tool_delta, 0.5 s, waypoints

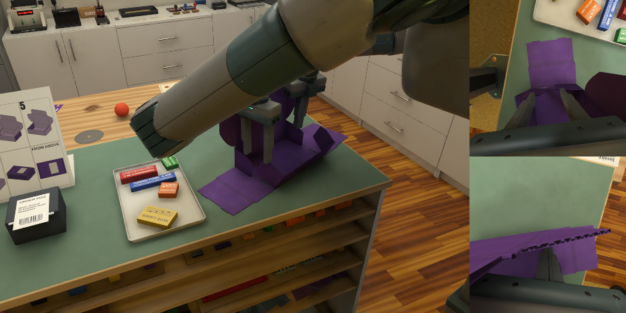R 192 581 1072, -8 99 8, 89 3 45, 0. L 47 564 868, 1 100 -2, -72 2 70, 65. Base. Camera 662, -2 55 84, 100 3 0

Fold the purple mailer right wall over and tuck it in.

R497502512499498500505 L502509521499500500496 B500500500
